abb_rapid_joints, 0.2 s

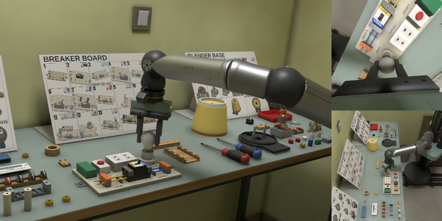R joints -25 67 -73 61 -118 -87 66, 701 -47 81, 1 0 -100, 99 -15 1, 43. Torso joints 416. Camera 601 1122 500, 5 -96 -27, -99 -7 9
MoveAbsJ [-24.8,66.9,-72.7,61.3,-118.1,-86.7,66.4], vmax, fine, tool0;
g_MoveTo 42.8;
Set_torso [416.2];

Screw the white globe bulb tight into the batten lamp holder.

MoveAbsJ [-25.1,68.0,-74.7,61.1,-116.5,-87.8,85.3], vmax, fine, tool0;
g_MoveTo 39.2;
